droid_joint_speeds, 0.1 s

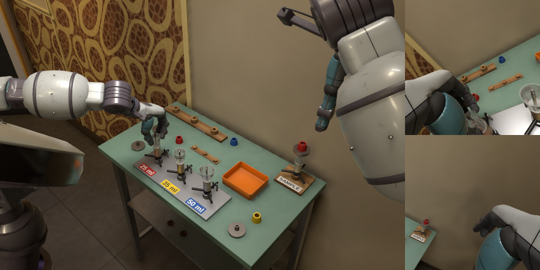R joints 114 37 -47 107 67 -115 55, 678 -143 544, 0 0 -100, 100 0 0, 119, tips 21 -13 152, 30 130 154, 6 130 155. L joints 91 86 -78 122 52 -62 62, 616 464 135, -1 0 -100, -96 -27 1, 28, tips 22 -33 153, 34 -81 154, 9 -82 155. Torso joints 481. Base. Camera 120 -386 934, 50 59 -63, 75 -66 -2

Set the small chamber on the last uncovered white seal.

[0.00, 0.00, 0.00, 0.00, 0.00, 0.00, 0.00, 0.00, 0.000, 0.000, 0.000, 0.000, 0.000, 0.000, 0.000, 0.000, 0.000, 0.06, 0.05, 0.08, 0.01, 0.15, -0.04, -0.15, 0.63, -0.005, 0.011, 0.000, 0.000, -0.018, 0.000, 0.000, -0.014, 0.000, 0.000, 0.000, 0.000, 0.00]
